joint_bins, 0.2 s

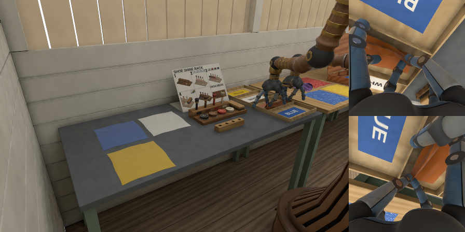R joints -9 2 4 81 0 -82 26, 539 -195 44, 0 1 -100, 94 -35 0, 0, tips 0 6 176, 129 0 171, 0 25 178, -116 0 177. L joints -18 12 -12 68 2 -80 11, 556 -2 45, 0 0 -100, -95 31 0, 0, tips 0 6 179, 116 0 177, 0 -14 179, -116 0 177. Torso joints 693. Base. Camera -357 1295 640, 78 -46 -42, -51 -86 -1

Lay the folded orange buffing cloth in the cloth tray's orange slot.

128 126 128 130 128 128 128 10 128 103 137 136 128 123 128 143 135 112 128 119 128 126 128 130 128 128 129 19 128 151 135 142 128 121 128 110 134 112 128 120 128 128 128 128
